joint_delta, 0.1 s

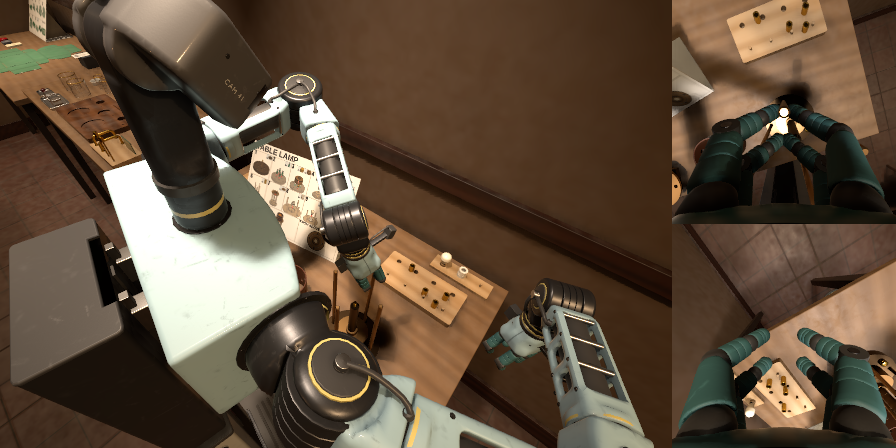R joints 72 63 -86 96 -99 79 50, 480 -329 190, 0 0 -100, -96 29 0, 28, tips 18 -22 131, 19 22 131, -19 22 131, -19 -22 131. L joints 100 9 -104 123 -106 80 20, 325 -39 265, 31 -3 -95, -12 -99 0, 4, tips 19 10 130, 19 -10 130, -19 -6 130, -19 4 130. Torso joints 789. Base. Camera 22 -312 857, 42 55 -72, 81 -59 2

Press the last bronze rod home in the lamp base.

R500500500500500500500499i500500500m500500500r500501499 L501500500501500501501496t500489495i499519490m500517491r500482490 B500500500
